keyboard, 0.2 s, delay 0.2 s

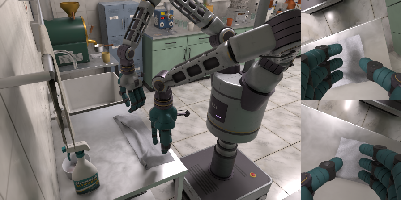R -125 738 1159, 4 100 1, 71 -2 -70, 38, tips 0 -34 232, 37 32 234, 0 32 235, -37 31 235. L 61 740 798, 3 100 1, 10 1 -100, 38, tips 0 35 232, 37 -32 235, 0 -32 235, -37 -32 235. Camera 1695, 0 52 86, 100 0 0

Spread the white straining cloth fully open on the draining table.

R> f1 w1 e8 j1 x1 L> d1 f1 q7
